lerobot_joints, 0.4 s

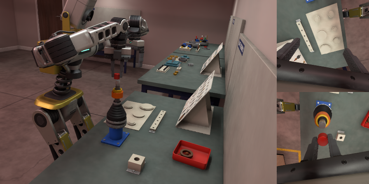R joints 110 40 -82 114 -67 102 -34, 354 -132 347, 0 0 -100, 93 37 0, 25. L joints 113 37 -84 115 -65 100 -39, 338 109 352, 0 0 -100, -86 50 0, 110. Torso joints 410. Base. Camera 745 -1009 632, -29 89 -35, 94 33 7
{"right_j1.pos": 109.6, "right_j2.pos": 40.3, "right_j3.pos": -82.1, "right_j4.pos": 114.0, "right_j5.pos": -67.4, "right_j6.pos": 102.4, "right_j7.pos": -34.4, "right_grip.pos": 22, "left_j1.pos": 113.1, "left_j2.pos": 37.0, "left_j3.pos": -83.9, "left_j4.pos": 115.4, "left_j5.pos": -64.5, "left_j6.pos": 99.7, "left_j7.pos": -38.7, "left_grip.pos": 100, "t1.pos": 410.3, "forward.pos": 0.0, "left.pos": 0.0, "turn_left.pos": 0.0}

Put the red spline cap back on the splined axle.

{"right_j1.pos": 108.9, "right_j2.pos": 36.4, "right_j3.pos": -80.4, "right_j4.pos": 113.2, "right_j5.pos": -67.3, "right_j6.pos": 102.3, "right_j7.pos": -48.0, "right_grip.pos": 0, "left_j1.pos": 112.9, "left_j2.pos": 37.1, "left_j3.pos": -83.9, "left_j4.pos": 115.6, "left_j5.pos": -64.7, "left_j6.pos": 99.5, "left_j7.pos": -38.7, "left_grip.pos": 100, "t1.pos": 411.8, "forward.pos": 0.0, "left.pos": 0.0, "turn_left.pos": 0.0}
